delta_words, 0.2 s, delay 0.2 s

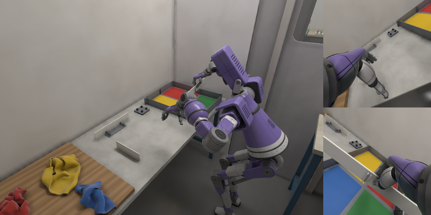R 285 767 1589, -13 99 -4, -91 -10 40, 0, tips 16 40 124, 20 54 125, 4 52 125, -12 50 122. L 57 737 1041, 0 100 0, 82 0 -57, 96, tips 15 12 123, 21 -106 124, 4 -106 125, -13 -107 122. Base. Camera 1760, -1 52 85, 100 2 0

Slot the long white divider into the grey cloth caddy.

R left 3 down 6 away 4 tipaway 0 open 1t498532483i499476488m501490495r500497499 L left 1 near 1 B500500500
